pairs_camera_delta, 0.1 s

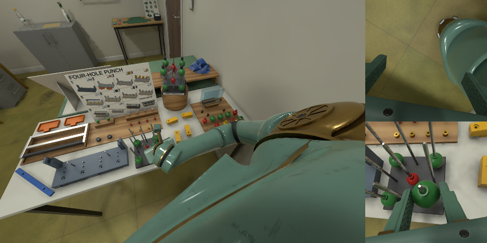R -118 108 559, -36 3 93, 84 -42 34, 38. L -293 611 366, 0 63 78, 79 -48 39, 110. Base. Head -38 51. Camera 1419, 0 -63 -78

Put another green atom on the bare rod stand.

R: position x=+1 y=+30 z=+35 rotation rx=-0.2 ry=+0.0 rz=-0.2 grip=-10 | head pan=+0.1 tilt=+0.0
